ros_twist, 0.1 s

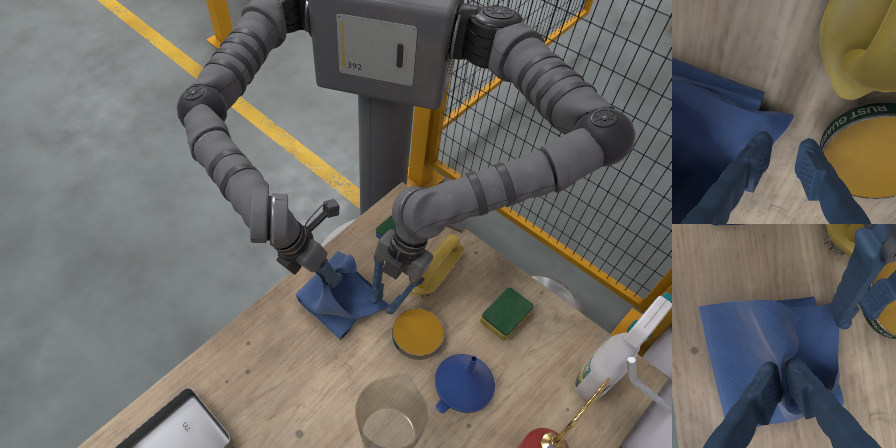R 585 51 97, -18 32 -93, 43 88 22, 3. L 578 166 48, 26 -15 -95, 30 95 -7, 21. Camera 1100 289 1086, -53 -22 -82, -33 94 -5

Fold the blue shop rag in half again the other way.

right_twist: {linear: {x: 0.000, y: 0.000, z: 0.000}, angular: {x: 0.00, y: 0.00, z: 0.00}}
right_gripper: {position: 0.000}
left_twist: {linear: {x: 0.000, y: 0.000, z: 0.000}, angular: {x: 0.00, y: 0.00, z: 0.00}}
left_gripper: {position: 0.021}
